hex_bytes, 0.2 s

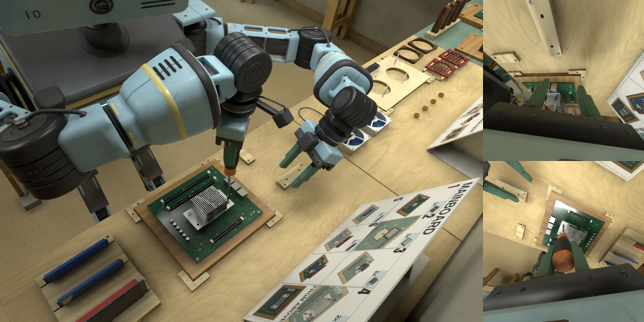R 22 508 469, -2 100 1, -20 1 -98, 29. L 168 627 524, -50 85 -19, 36 0 -93, 53. Base. Camera 721, 6 75 66, 100 -8 0

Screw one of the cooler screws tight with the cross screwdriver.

80A7FE8227EA7F17BBFFE80080080080080080085C800800800
